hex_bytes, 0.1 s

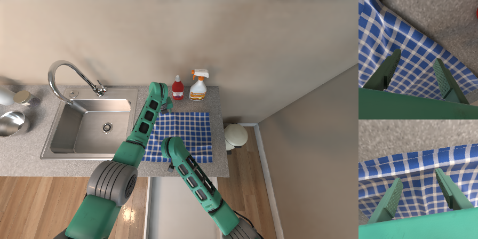R -25 771 86, 0 100 0, -100 0 -8, 68. L -93 745 328, 0 100 1, 93 -1 37, 68. Base. Head 0 69. Camera 978, 0 93 36, 100 0 0

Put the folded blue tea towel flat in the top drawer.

8008008008008008005867858D08537F27F994258A800800800800800
